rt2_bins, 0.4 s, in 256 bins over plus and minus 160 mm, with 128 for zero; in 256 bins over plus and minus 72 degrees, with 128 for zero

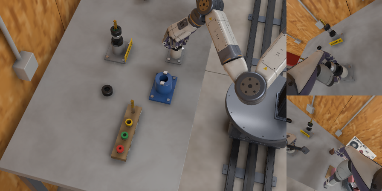R 450 37 298, 0 0 -100, 100 0 0, 96, tips 15 -12 123, 21 106 124, 4 106 125, -13 107 122, -28 104 102. L 502 267 76, 0 0 -100, -91 -42 0, 43, tips 15 -17 125, 23 -75 125, 6 -75 125, -10 -40 66, -21 -39 60. Camera 366 1176 1184, 15 -50 -85, -97 -26 -2

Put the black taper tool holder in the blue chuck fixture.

0 128 128 128 128 128 128 0 128 128 128 128 128 128 128 128 128 128 128 128 128 128 128 128 128 132 128 128 128 189 129 112 124 127 135 126 128 135 126 128 128 126 128 128 126
